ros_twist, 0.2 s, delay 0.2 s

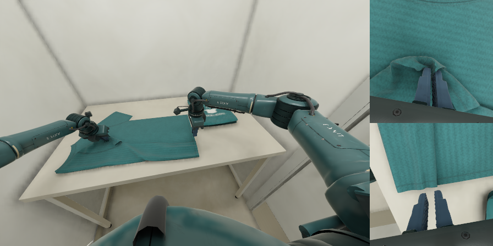R 539 -149 100, 0 0 -100, 100 0 0, 12. L 653 334 37, 41 0 -91, -1 -100 0, 5. Base. Head -11 41. Camera 112 -16 550, 74 -14 -65, -19 -98 0

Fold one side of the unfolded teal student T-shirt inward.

right_twist: {linear: {x: -0.076, y: 0.001, z: -0.084}, angular: {x: 0.00, y: 0.00, z: 0.00}}
right_gripper: {position: 0.012}
left_twist: {linear: {x: 0.000, y: 0.000, z: 0.000}, angular: {x: 0.00, y: 0.00, z: 0.00}}
left_gripper: {position: 0.007}
cmd_vel: {linear: {x: 0.000, y: 0.000}, angular: {z: 0.00}}
head: {pan: 0.00, tilt: 0.00}
